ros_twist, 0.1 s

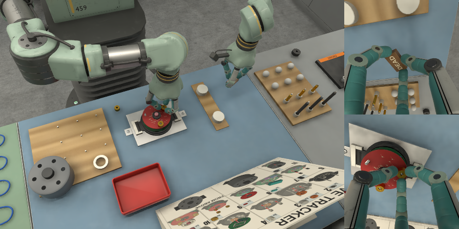R 473 102 67, 0 0 -100, 22 98 0, 15, tips 0 -16 146, 13 8 146, -14 8 147. L 454 356 80, 0 0 -100, -94 -35 -1, 27, tips 0 7 146, 26 -12 148, -26 -11 148. Base. Camera 845 -92 721, -44 27 -86, 40 91 8

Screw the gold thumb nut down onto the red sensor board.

right_twist: {linear: {x: -0.004, y: -0.001, z: 0.011}, angular: {x: -0.03, y: 0.00, z: 2.06}}
right_gripper: {position: 0.019}
right_thumb: {thumb_x: 0.000, thumb_y: -0.009, thumb_z: 0.000}
right_index: {index_x: 0.012, index_y: 0.013, index_z: 0.001}
right_middle: {middle_x: -0.015, middle_y: 0.011, middle_z: 0.001}
left_twist: {linear: {x: 0.000, y: 0.000, z: 0.000}, angular: {x: 0.00, y: 0.00, z: 0.00}}
left_gripper: {position: 0.011}
left_thumb: {thumb_x: 0.000, thumb_y: 0.000, thumb_z: 0.000}
left_index: {index_x: 0.000, index_y: 0.000, index_z: 0.000}
left_middle: {middle_x: 0.000, middle_y: 0.000, middle_z: 0.000}
cmd_vel: {linear: {x: 0.000, y: 0.000}, angular: {z: 0.00}}
